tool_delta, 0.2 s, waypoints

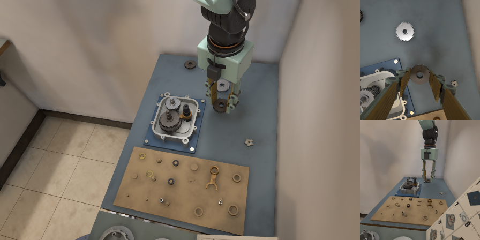R 76 639 466, 1 100 1, 80 -1 -59, 53. Camera 733, -8 84 53, 100 10 0

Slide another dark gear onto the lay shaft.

R452455448501498500490
